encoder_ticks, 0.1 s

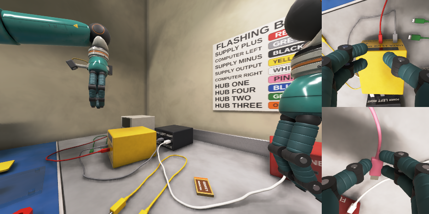R joints 114 49 -78 114 97 -86 -26, 414 -40 83, -1 0 -100, -42 91 1, 10, tips 0 -13 145, 12 13 146, -12 15 147. L joints 137 121 -96 119 -67 102 90, 336 428 200, -5 -7 -100, 46 88 -9, 20, tips 0 19 145, 12 -18 146, -12 -18 146. Torso joints 406. Base. Head 36 0. Camera 172 53 187, 81 59 0, 59 -81 0
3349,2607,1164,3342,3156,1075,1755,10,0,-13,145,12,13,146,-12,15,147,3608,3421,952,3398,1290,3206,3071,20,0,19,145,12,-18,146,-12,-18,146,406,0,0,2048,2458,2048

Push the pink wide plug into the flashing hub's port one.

3333,2617,1158,3287,3149,1078,1781,0,0,-5,142,12,8,145,-12,7,144,3607,3421,951,3398,1290,3205,3070,20,0,20,145,12,-18,146,-12,-18,146,406,0,0,2048,2457,2048
